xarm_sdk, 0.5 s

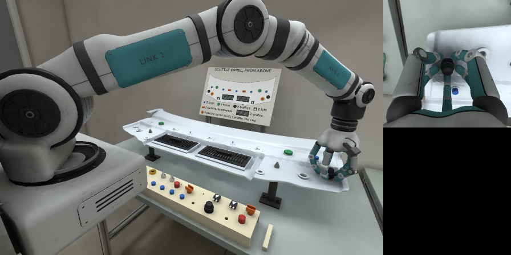R 603 -464 160, 0 0 -100, 67 74 0, 38, tips 0 -27 146, 25 -9 147, 16 22 147, -16 22 147, -26 -8 146. Base. Camera -66 -357 485, 80 50 -33, 53 -85 1
arm.set_servo_cartesian([603.4, -463.6, 160.1, -179.9, -0.1, 137.6])
arm.set_gripper_position(204)
arm.move_thumb(0.0, -27.0, 146.3)
arm.move_index(25.4, -8.7, 146.7)
arm.move_middle(15.7, 21.6, 146.8)
arm.move_ring(-15.6, 22.2, 146.8)
arm.move_little(-25.5, -8.1, 146.3)
base.move(0.0, 0.0, 0.0)

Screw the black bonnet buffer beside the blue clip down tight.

arm.set_servo_cartesian([603.5, -463.0, 160.2, -179.9, -0.2, 149.6])
arm.set_gripper_position(66)
arm.move_thumb(0.0, -19.6, 146.3)
arm.move_index(16.7, -5.3, 145.9)
arm.move_middle(10.4, 13.5, 145.9)
arm.move_ring(-10.5, 13.7, 146.1)
arm.move_little(-18.7, -6.5, 146.4)
